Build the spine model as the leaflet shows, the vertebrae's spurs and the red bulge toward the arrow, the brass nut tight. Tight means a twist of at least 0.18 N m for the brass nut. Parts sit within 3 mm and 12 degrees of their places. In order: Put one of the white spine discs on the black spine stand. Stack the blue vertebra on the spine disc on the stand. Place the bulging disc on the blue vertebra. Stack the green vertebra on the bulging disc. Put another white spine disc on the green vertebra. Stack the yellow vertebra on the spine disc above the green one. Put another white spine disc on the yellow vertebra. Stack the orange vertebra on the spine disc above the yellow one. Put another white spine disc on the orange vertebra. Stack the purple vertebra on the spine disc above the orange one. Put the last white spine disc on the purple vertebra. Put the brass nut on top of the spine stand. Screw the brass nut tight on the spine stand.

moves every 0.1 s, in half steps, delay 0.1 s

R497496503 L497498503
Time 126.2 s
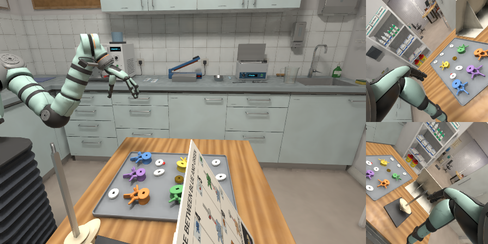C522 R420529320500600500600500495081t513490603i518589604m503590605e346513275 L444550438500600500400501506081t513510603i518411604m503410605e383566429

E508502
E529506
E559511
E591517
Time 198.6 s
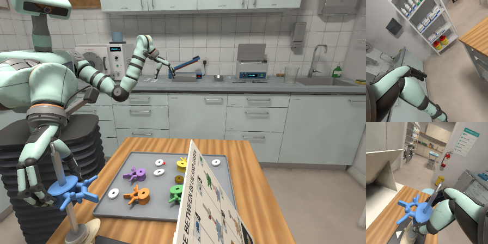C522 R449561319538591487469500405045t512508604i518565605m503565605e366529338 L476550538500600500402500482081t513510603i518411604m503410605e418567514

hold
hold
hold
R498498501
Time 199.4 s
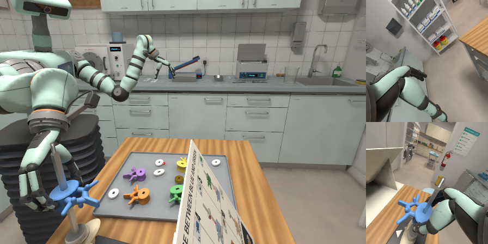C522 R449564319538591487469500405045t513508605i518565605m503565605e366530338 L476550538500600500402500482081t513510603i518411604m503410605e418567514

R498508501
R498508501
R498508501
R498506501
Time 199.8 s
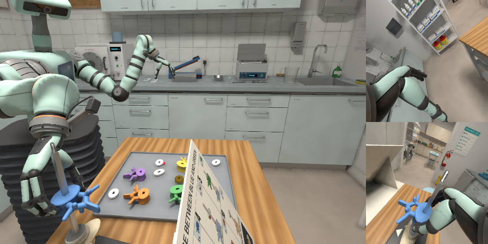C522 R449566319538591487469500405045t513508605i517565605m503565605e366530338 L476550538500600500402500482081t513510603i518411604m503410605e418567514

R498506501
R498508501
R498508501t501515499
R498508501
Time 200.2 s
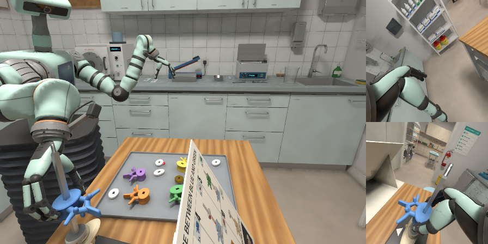C522 R449569319538591487469500405045t513508605i517565605m503565605e366531338 L476550538500600500402500482081t513510603i518411604m503410605e418567514

R498508501
R498508501
R498508501
R498508501
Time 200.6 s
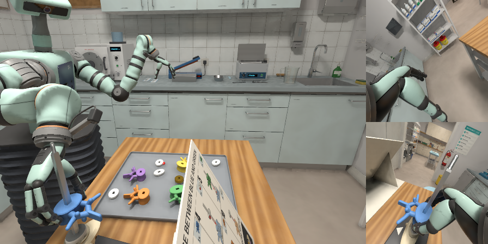C522 R449571319538591487469500405045t513508605i517565605m503565605e366531338 L476550538500600500402500482081t513510603i518411604m503410605e418567514

R498508501
R498508501
R498508501
R498508501
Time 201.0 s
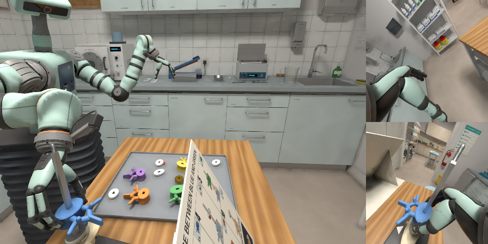C522 R449574319538591487469500405045t512508605i517565605m503565605e366532338 L476550538500600500402500482081t513510603i518411604m503410605e418567514

R498508501
R498508501
R498508501
R498508501
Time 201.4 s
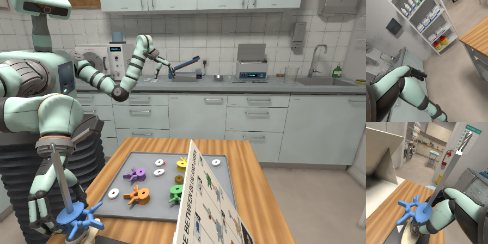C522 R449577319538591487469500405045t512508605i517565605m503565605e366532338 L476550538500600500402500482081t513510603i518411604m503410605e418567514

R498506501
R498506501
R498508501
R498508501
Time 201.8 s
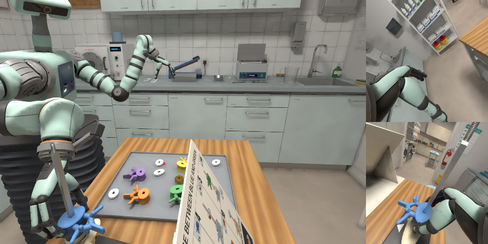C522 R449579319538591487469500405045t512508605i517565605m503565605e366533338 L476550538500600500402500482081t513510603i518411604m503410605e418567514

R498508501
R498508501
R498508501
R498506501
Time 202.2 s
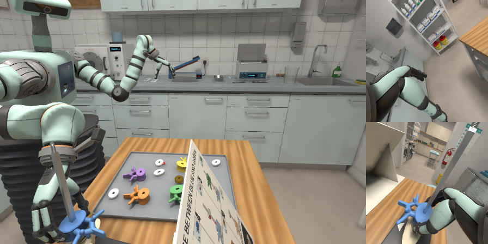C522 R449581319538591487469500405045t512508605i517565605m503565605e367534338 L476550538500600500402500482081t513510603i518411604m503410605e418567514

R498502501
R498500501
R498496501
hold
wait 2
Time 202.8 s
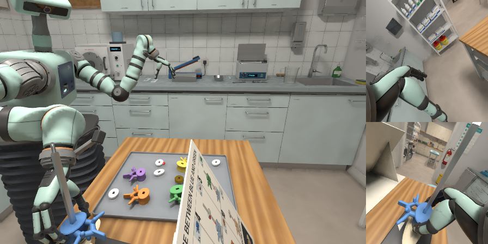C522 R449582319538591487469500405047t512506605i518566605m503565605e366534338 L476550538500600500402500482081t513510603i518411604m503410605e418567514

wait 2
Rt501509500i500495499m500498500
Rt500501500i500499500m500499500
Rt500499500i500501500m500501500
Rt500499500i500502500m500502500
Rt500498500i500502500m500502500
Rt500498500i500503500m500503500
Rt501493500i500510500m500510500
Rt501492500i500512500m500512500
Rt501495500m501510500
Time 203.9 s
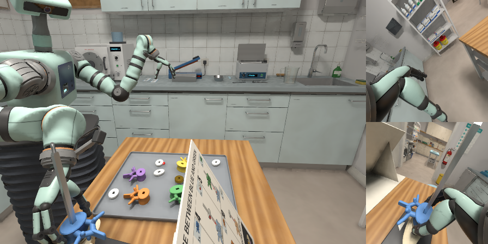C522 R450582319538591487469500405059t512501605i518573606m503573606e367534338 L476550538500600500402500482081t513510603i518411604m503410605e418567514

Rt500499500
hold
hold
R488490507500498500500
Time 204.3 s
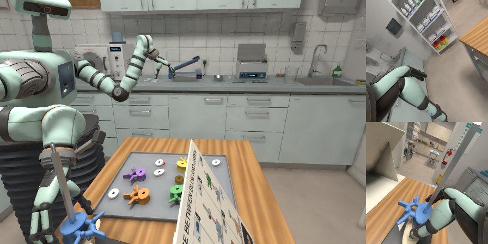C522 R450582319538591487469500405069t513499605i518580605m504580606e367534338 L476550538500600500402500482081t513510603i518411604m503410605e418567514

R476484511501494502500
R464478515504492502500e462516507
R453474521505490504500e453532508
R452470532505482504500e447536513
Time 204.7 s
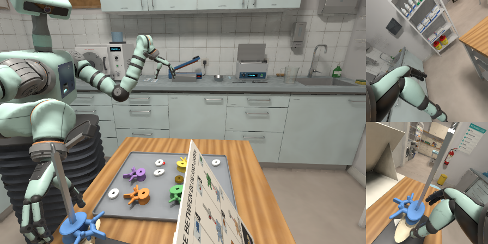C522 R442578323538592492475502403069t513499605i518580605m504580606e358538339 L476550538500600500402500482081t513510603i518411604m503410605e418567514

R462470542504474502500
R484476548504470499500
R503486550502468496500
R521492550502468493500
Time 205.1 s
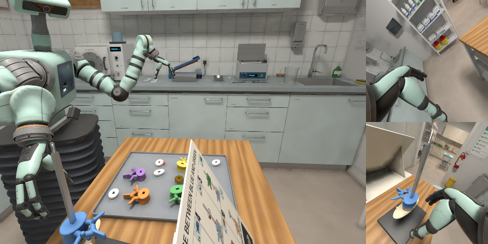C522 R439574333539592502496504400069t513499605i518580605m504580606e350543342 L475550538500600500402500482081t513510603i518411604m503410605e418567515

R531496550504468492500
R534498547504468492500
R534498547504468492500
R536500550504468492500
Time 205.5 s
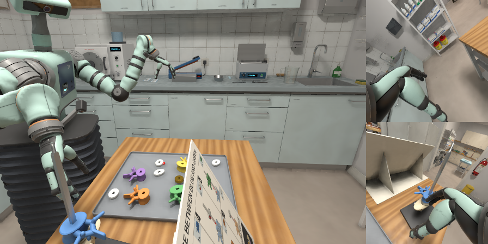C522 R447574343542590514521506402069t513499605i518580605m504580606e352547342 L476550538500600500402500482081t513510603i518411604m503410605e418567515

R538502552505468494500
R536504556505468494500
R536506560504468495500
R535510564502466496500
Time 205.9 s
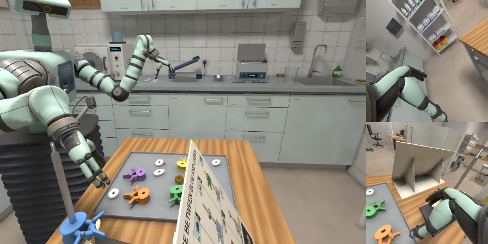C522 R455575356540587527544507411069t513499605i518580605m504580606e357551342 L476550538500600500402500482081t513510603i518411604m503410605e418567515

R534512567502466496500
R532514571502466499500
R527518575500466500500
R527520578499468498500
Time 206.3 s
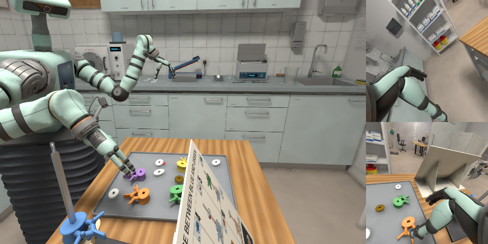C522 R462579372533587536566507425069t513499605i518580605m504580606e366552341 L476550538500600500402500482081t513510603i518411604m503410605e418567515

R524524580499468498500
R521526580497468500500
R520528578496470501500e556518507
R520528578496470501500
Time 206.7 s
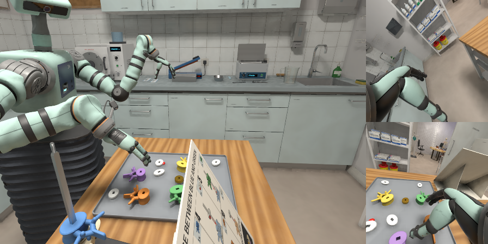C522 R468586389524588540581505442069t513499605i518580605m504580606e377555342 L476550538501600500402500482081t513510603i518411604m503410605e418567514

R521528580494470499500
R521530580494470499500
R521532580494470499500
R521534577494468499500
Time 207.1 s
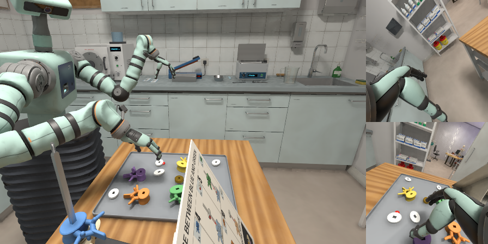C522 R473593407515590540593502462069t513499605i518580605m504580606e390561346 L476550538500600500402500482081t513510603i518411604m503410605e418567514

R522538571497468500500
R519538554497472500500
R516536533497478500500
R512528519500484500500
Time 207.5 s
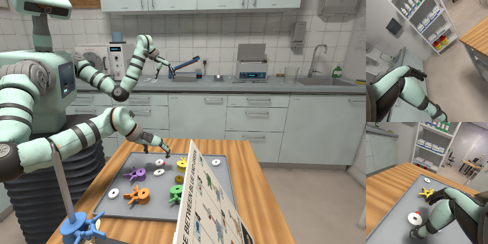C522 R477602418506592540598501482069t513499605i518580605m504580606e398567352 L476550538500600500402500482081t513510603i518411604m503410605e418567514

R507520509500488500500
R502510506
R500500503500498500500
hold
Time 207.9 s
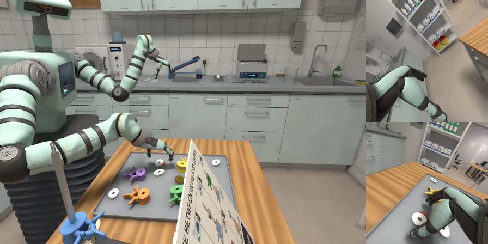C522 R478605420503592540599501488069t513499605i518580605m504580606e399568353 L476550538500600500402500482081t513510603i518411604m503410605e418567514

hold
hold
hold
R497498500
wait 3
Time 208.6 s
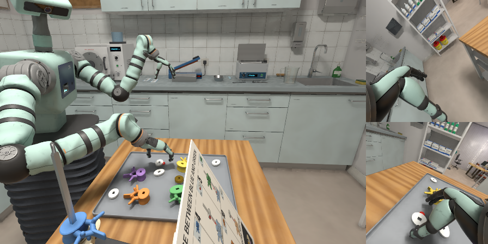C522 R478606420503591540599502488069t513499605i518580605m504580606e399568353 L476550538500600500402500482081t513510603i518411604m503410605e418567514

Rm500499500
Rt500498500i499503500m500487497
Rt500494499i497506499m500469486
Rt500492499i496508499m501461467
Rt500493499i496506499m502472463
Rm501487476
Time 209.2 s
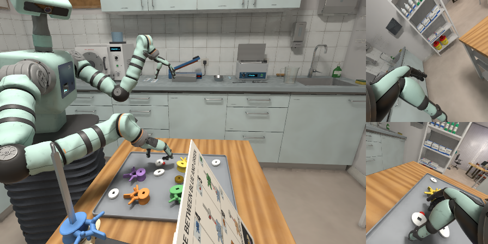C522 R478606420503591540599502488061t513492604i514587604m504543583e399568353 L476550538500600500402500482081t513510603i518411604m503410605e418567514

hold
Rm500499495
hold
Rt500505501i500495501
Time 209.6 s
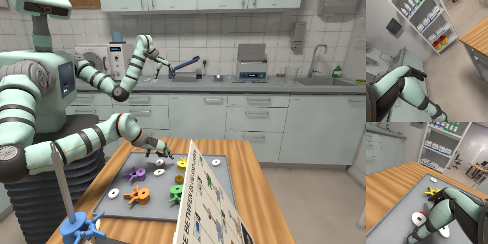C522 R478606420503591540599502488060t513490603i513587604m505536565e399568353 L476550538500600500402500482081t513510603i518411604m503410605e418567514

R497500502t500510501i500489501
R497502502t500515501i500488500m500500499
R496502501t500512500
R496502501t500503500i500502500
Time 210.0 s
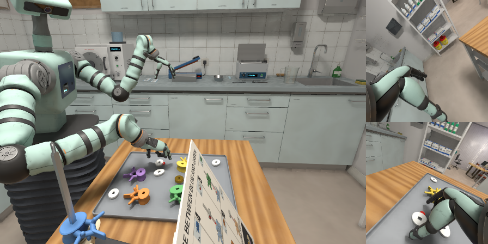C522 R478606420503591540599502488041t513502605i513574606m505537563e399569353 L476550538500600500402500482081t513510603i518411604m503410605e418567514

R497504502t500509500i500494500m500500498
R497506502t500503500i500497500m501500500
R498504501t500508500i500491500m500500499
R497504500t500498500i500501500m500500501
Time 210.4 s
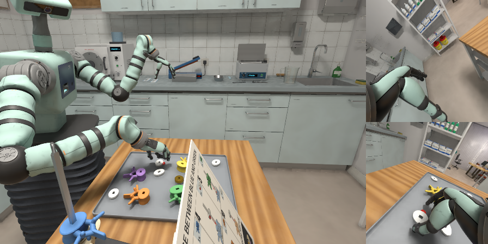C522 R478608420503591540599502488033t513509605i513571606m505537562e398570354 L476550538500600500402500482081t513510603i518411604m503410605e418567514

R497504500
R497502502
R497502502
R498502501
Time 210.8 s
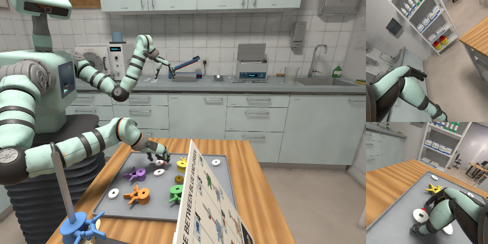C522 R478609420503591540599502488035t513507605i513571606m505537562e398571354 L476550538500600500402500482081t513510603i518411604m503410605e418567514

R498502501
hold
R497500502
R498500501
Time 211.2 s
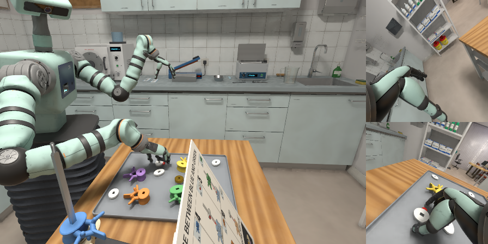C522 R478610420503591540599502488035t513507605i513572606m505537562e398571354 L476550538500600500402500482081t513510603i518411604m503410605e418567514

R498500501
hold
R497500502
hold
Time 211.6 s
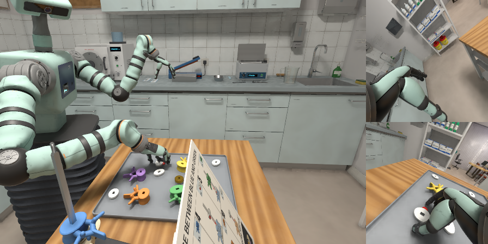C522 R478611420503591540599502488035t513507605i513572606m505537562e398572354 L476550538500600500402500482081t513510603i518411604m503410605e418567514

R497498500
R497500500
hold
R498496501
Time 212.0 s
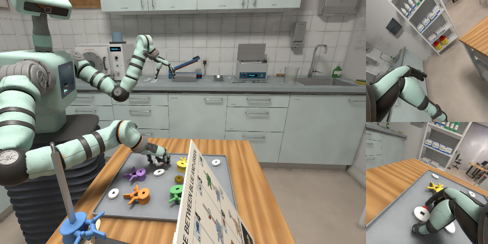C522 R478612420504591540599501488035t513507605i513572606m505537562e397572354 L476550538500600500402500482081t513510603i518411604m503410605e418567514

hold
hold
hold
hold
